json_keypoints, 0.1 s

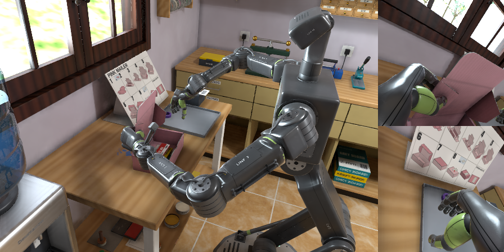R 537 -229 920, 1 0 -100, 84 -54 1, 54, tips 15 12 125, 21 81 125, 4 81 125, -13 82 122, -27 83 109. L 602 88 993, 12 -94 -32, -98 -5 -21, 2, tips 13 -39 123, 18 -56 125, 3 -56 123, -14 -55 122, -27 -57 109. Base. Camera 141 1022 1644, 22 -83 -52, -96 -29 5
{"right": {"points": [536.4, -228.9, 1040.3, 506.0, -209.2, 920.0, 568.7, -248.9, 920.6], "thumb": [14.6, 12.0, 124.7], "index": [20.7, 81.0, 125.5], "middle": [3.6, 81.4, 125.4], "ring": [-12.9, 82.0, 121.9], "little": [-27.1, 83.3, 109.2]}, "left": {"points": [588.0, 200.4, 1031.6, 591.8, 87.0, 991.1, 612.8, 88.1, 995.7], "thumb": [12.9, -39.4, 123.0], "index": [18.4, -56.0, 124.7], "middle": [3.4, -55.9, 123.4], "ring": [-13.6, -55.0, 121.6], "little": [-27.1, -56.7, 108.5]}, "base": [0.0, 0.0, 0.000]}

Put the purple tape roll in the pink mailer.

{"right": {"points": [561.3, -259.8, 1033.8, 533.8, -235.8, 913.6, 590.3, -284.3, 914.0], "thumb": [14.6, 12.1, 124.7], "index": [20.6, 81.3, 125.5], "ring": [-12.8, 82.5, 121.9], "little": [-27.2, 82.8, 109.1]}, "left": {"points": [588.0, 200.9, 1029.5, 592.6, 87.6, 988.8, 612.2, 88.7, 993.0], "thumb": [12.3, -65.4, 111.0], "index": [19.6, -39.0, 116.9], "middle": [4.5, -48.2, 119.7], "ring": [-12.7, -50.7, 119.8], "little": [-27.1, -56.6, 108.5]}}
